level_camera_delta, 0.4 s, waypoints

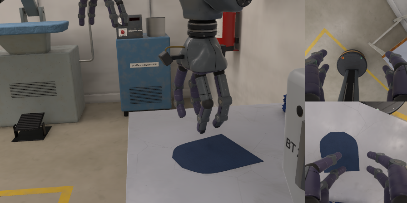R 93 260 658, -2 100 5, -38 -5 92, 67, tips 22 -48 176, 22 39 176, -22 39 176, -22 -39 176. L -176 76 1106, 0 100 0, 75 0 -66, 151, tips 22 88 176, 22 -88 176, -22 -88 176, -22 88 176. Camera 330, -1 32 95, 100 4 0

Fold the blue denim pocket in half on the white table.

R500500500500500500483t500510500i500497500m500497500r500503500 L500500500
